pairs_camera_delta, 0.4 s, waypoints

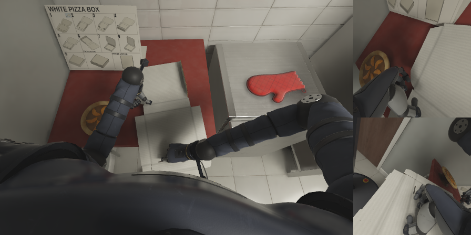R -3 184 716, -1 28 96, -100 7 -2, 28, tips 16 17 106, 16 76 108, 6 44 74, -10 40 66, -22 39 59. L -157 -64 753, 41 49 77, 86 8 -50, 27, tips 16 -17 107, 16 -76 107, 6 -43 74, -10 -40 66, -22 -39 59. Base. Head 11 66. Camera 1573, 0 -41 -91

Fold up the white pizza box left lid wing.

R: position x=+0 y=+0 z=+1 grip=+1 thumb thumb_x=+0 thumb_y=+0 thumb_z=-1 index index_x=+0 index_y=+0 index_z=+0 middle middle_x=+0 middle_y=+0 middle_z=+0 ring ring_x=+0 ring_y=+0 ring_z=+0 little little_x=+0 little_y=+0 little_z=+0 | L: position x=+0 y=-3 z=+34 rotation rx=+0.1 ry=-0.2 rz=-0.5 grip=+1 thumb thumb_x=+0 thumb_y=+1 thumb_z=+0 index index_x=+0 index_y=-1 index_z=+1 middle middle_x=+0 middle_y=+0 middle_z=+0 ring ring_x=+0 ring_y=+0 ring_z=+1 little little_x=+0 little_y=+0 little_z=+0 | base forward=+0 left=+0 turn_left=+0.0
